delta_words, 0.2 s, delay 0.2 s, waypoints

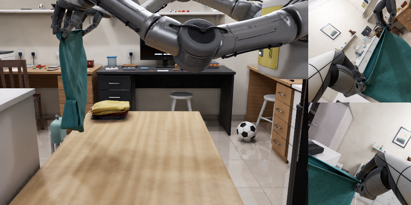R -295 13 1269, -49 85 -16, -87 -50 2, 0, tips 18 47 133, 25 60 136, 7 60 134, -11 55 132. L -298 12 1012, -47 88 12, 63 42 -65, 0, tips 17 -42 135, 25 -55 136, 6 -52 136, -11 -51 132. Base. Camera 1222, 0 24 97, 100 0 0

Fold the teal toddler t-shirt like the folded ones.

R right 7 down 39 away 1 tipaway 0 open 1t500510496i498493497m500499499r500501500 L right 7 down 34 tipaway 0t502482493i497512496m500505497r500499500 B500500500
